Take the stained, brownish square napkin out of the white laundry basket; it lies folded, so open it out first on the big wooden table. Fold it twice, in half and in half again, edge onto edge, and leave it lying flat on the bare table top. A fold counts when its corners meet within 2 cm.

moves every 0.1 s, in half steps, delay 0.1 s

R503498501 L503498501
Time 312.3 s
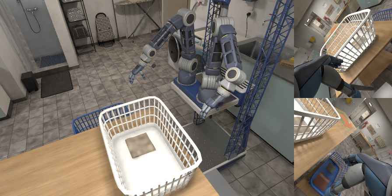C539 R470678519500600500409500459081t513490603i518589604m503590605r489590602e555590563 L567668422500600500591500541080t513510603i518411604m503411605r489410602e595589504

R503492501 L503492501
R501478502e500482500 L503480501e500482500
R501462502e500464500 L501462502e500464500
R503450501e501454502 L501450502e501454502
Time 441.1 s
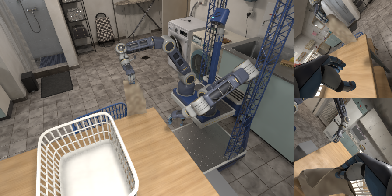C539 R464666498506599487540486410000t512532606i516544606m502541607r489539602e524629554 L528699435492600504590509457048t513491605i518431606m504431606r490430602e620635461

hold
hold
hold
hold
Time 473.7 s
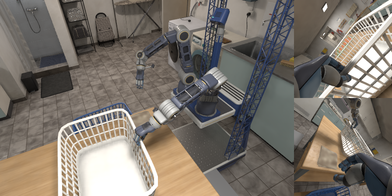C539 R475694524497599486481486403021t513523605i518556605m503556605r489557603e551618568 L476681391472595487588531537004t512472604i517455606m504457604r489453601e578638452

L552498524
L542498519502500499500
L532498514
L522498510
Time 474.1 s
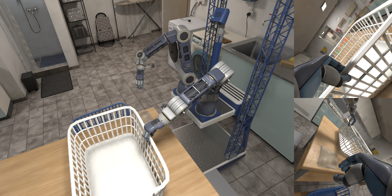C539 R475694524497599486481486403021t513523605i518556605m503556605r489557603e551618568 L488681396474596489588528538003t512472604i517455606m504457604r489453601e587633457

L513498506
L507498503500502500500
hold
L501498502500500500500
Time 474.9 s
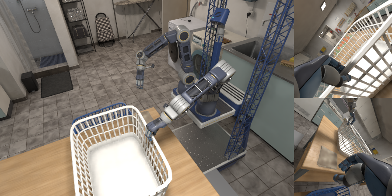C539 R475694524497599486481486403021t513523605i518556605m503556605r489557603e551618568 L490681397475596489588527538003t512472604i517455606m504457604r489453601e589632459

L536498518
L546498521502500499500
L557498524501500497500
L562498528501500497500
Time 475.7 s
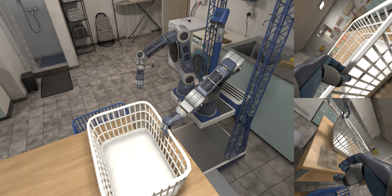C539 R475694524497599486481486403021t513523605i518556605m503556605r489557603e551618568 L512681407479597490589523538003t512472604i517455606m504457604r489453601e604625471

L556500527502500499500
L545498520502500499500
L533498515
L523500512
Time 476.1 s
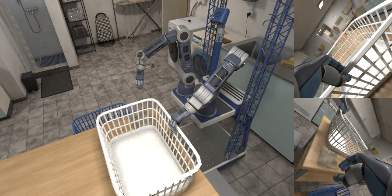C539 R475694524497599486481486403021t513523605i518556605m503556605r489557603e551618568 L522681411480598491590522539003t512472604i517455606m504457604r489454601e611623479

L513500506
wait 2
Lt503487496i500508497
Lt501496499i500503499m500501500
Lt500501500i500499500m500499500r500499500
L501498502500500500500t500503500i499496500m500497500r500496500
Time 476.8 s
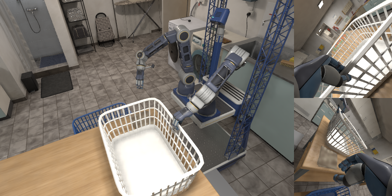C539 R475694524497599486481486403021t513523605i518556605m503556605r489557603e551618568 L524681413480598491590522539003t512472604i517456606m504457604r489454601e613623481

Lt500505500i500495500m500495500r500494500
Lt500517500i500481499m500485500r500488501
L503498501t500514500m500482501r500485501
Lt500508500i500486499m500484501r500489501
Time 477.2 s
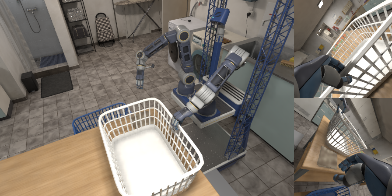C539 R475694524497599486481486403021t513523605i518556605m503556605r489557603e551618568 L524681413480598492590521539017t512479605i517448606m504451604r489447601e613623481

Li501494500r500493500
hold
Lr500498500
hold
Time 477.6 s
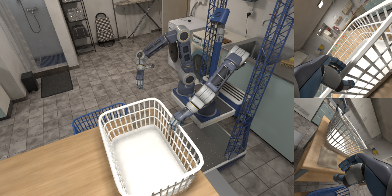C539 R475694524497599486481486403021t513523605i518556605m503556605r489557603e551618568 L524681413480598491590521539039t512487604i517435605m504435605r489436602e613623481

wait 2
L503478501
L504456502
L508430505
L514418508502502499500e501496521
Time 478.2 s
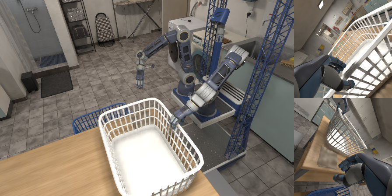C539 R475694524497599486481486403021t513523605i518556605m503556605r489557603e551618568 L524678413480598491590522539040t512487604i518434606m504435605r489434602e613622483

L524432513502504499500e545516489
L535454519502506499500e590540455
L543462521500506500500e600554444
L555474530500508500500e605572438
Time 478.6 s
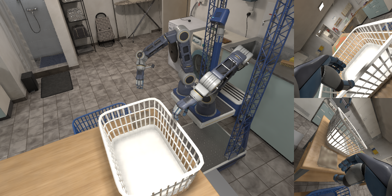C539 R475694524497599486481486403021t513523605i518556605m503556605r489557603e551618568 L529663415481598493591520536040t512487604i518434606m504435605r489434602e622626481

L569488537500510500500e613592436
L571496536500510500500e595592445
L561498531500508500500e568576461
L546500526500506500500e544556476
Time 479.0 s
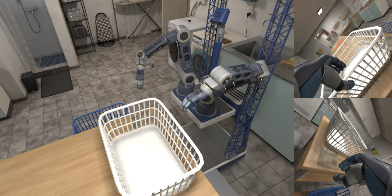C539 R475694524497599486481486403021t513523605i518556605m503556605r489557603e551618568 L542660422480598494593521530040t512487604i518434606m504435605r489434602e644643469

R502498503 L533500520500504500500e529538482
L520498514e514522489
L509498506e504508495
L504498502500502500500e499500498
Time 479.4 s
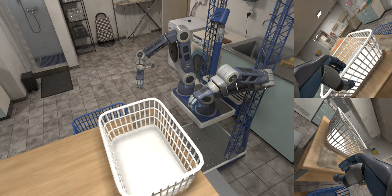C539 R475694524497599486481486403021t513523605i518556605m503556605r489557603e551618568 L549660426480598494594521528040t512487604i518434606m504435605r489434602e651652465

L501498502e497498499
hold
hold
hold
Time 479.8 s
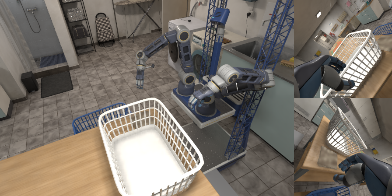C539 R475694524497599486481486403021t513523605i518556605m503556605r489557603e551618568 L549660426480598494594521527040t512487604i518434606m504435605r489434602e651652465

hold
hold
hold
L503498501
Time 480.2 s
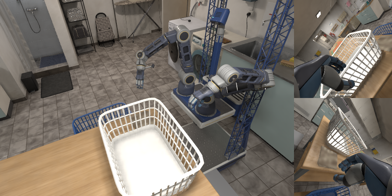C539 R475694524497599486481486403021t513523605i518556605m503556605r489557603e551618568 L549660426480598494594521527040t512487604i518434606m504435605r489434602e651652465

hold
hold
hold
hold
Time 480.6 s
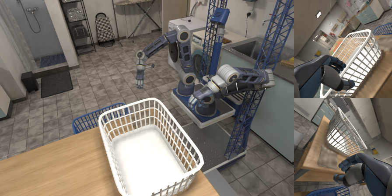C539 R475694524497599486481486403021t513523605i518556605m503556605r489557603e551618568 L549660426480598494594521527040t512487604i518434606m504435605r489434602e651652465

done
